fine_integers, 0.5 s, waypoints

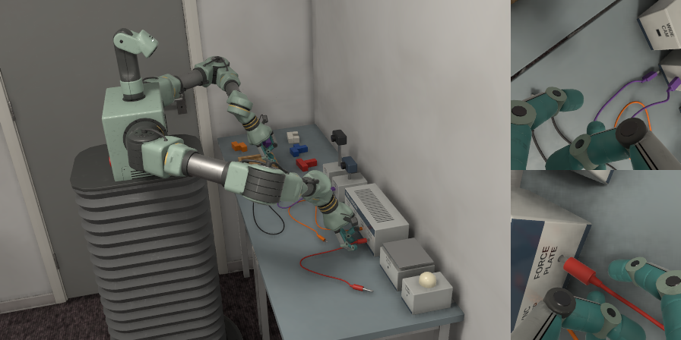R 622 -296 46, 51 -7 -86, -85 13 -51, 31, tips 0 28 102, 18 11 146, -18 11 146. L 480 176 138, 47 -2 -88, 88 -5 47, 32, tips 0 -29 103, 18 -10 146, -19 -10 146. Base. Camera 123 -1620 1033, 14 88 -46, 98 -19 -7
62181,-29597,4577,-17865,20692,-5642,3099,0,2818,10198,1822,1055,14618,-1844,1056,14644,47971,17581,13833,19973,18942,4770,3154,0,-2888,10268,1838,-1041,14646,-1857,-1045,14625,0,0,0

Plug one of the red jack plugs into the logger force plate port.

62307,-29467,4676,-19480,19460,-4801,3069,0,2808,10206,1834,995,14579,-1866,1072,14608,47972,17585,13835,19971,18941,4772,3186,0,-2877,10274,1824,-1044,14650,-1856,-1055,14619,16,3,2
